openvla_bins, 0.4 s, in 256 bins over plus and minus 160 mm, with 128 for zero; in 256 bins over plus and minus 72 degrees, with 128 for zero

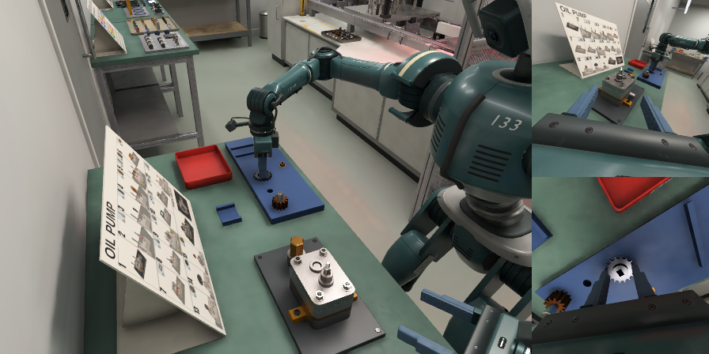R -10 -23 1054, 0 82 58, -7 -58 81, 40. L 231 210 554, -74 -25 62, 66 -44 61, 75. Base. Camera 631, -2 -82 -57

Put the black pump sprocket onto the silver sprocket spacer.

128 132 131 128 128 128 92 128 128 128 128 128 128 174 128 128 128
